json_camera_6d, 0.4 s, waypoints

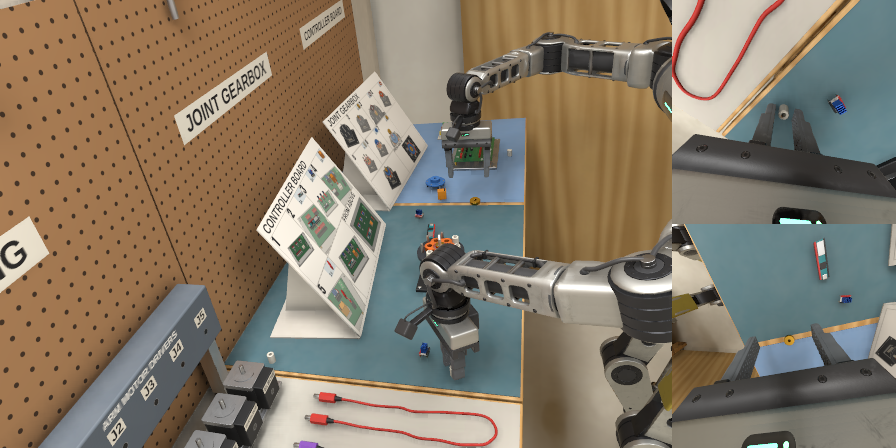R 321 -127 1288, 17 85 51, -94 -1 34, 73. L 203 244 919, 17 85 50, -26 -45 85, 24. Base. Camera 728, -18 -85 -50
{"right": {"position": [0.321, -0.127, 1.288], "rotation": [-0.296, 0.535, -0.792, -0.939, -0.012, 0.343], "gripper": 0.073}, "left": {"position": [0.203, 0.244, 0.919], "rotation": [-0.950, 0.279, -0.144, -0.261, -0.451, 0.853], "gripper": 0.024}, "base": [0.000, 0.000, 0.000]}

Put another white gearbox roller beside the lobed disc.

{"right": {"position": [0.321, -0.127, 1.288], "rotation": [-0.296, 0.535, -0.791, -0.939, -0.013, 0.342], "gripper": 0.073}, "left": {"position": [0.203, 0.244, 0.919], "rotation": [-0.950, 0.278, -0.144, -0.261, -0.451, 0.853], "gripper": 0.000}, "base": [0.000, 0.000, 0.000]}
